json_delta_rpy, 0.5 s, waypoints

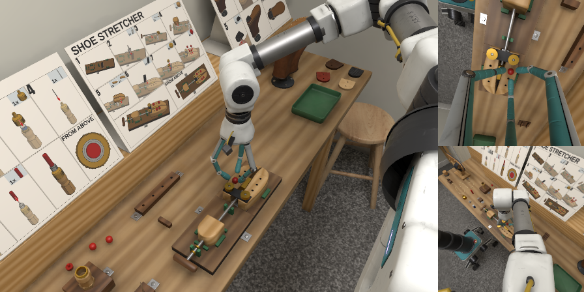R 402 -334 79, 0 0 -100, 95 -33 0, 26, tips 0 -20 200, 17 9 199, -17 9 199. Base. Camera 105 273 835, 36 -63 -69, -87 -50 0

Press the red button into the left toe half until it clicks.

{"arm": {"position": {"x": -0.6, "y": -0.3, "z": 0.5}, "rotation": {"roll": -0.6, "pitch": -0.3, "yaw": 0.0}, "grip": 0.06, "thumb": {"thumb_x": 0.0, "thumb_y": 5.0, "thumb_z": 0.0}, "index": {"index_x": -8.2, "index_y": -5.1, "index_z": 0.0}, "middle": {"middle_x": 8.2, "middle_y": -5.1, "middle_z": 0.0}}, "base": {"forward": 0.0, "left": -0.1, "turn_left": 0.0}}
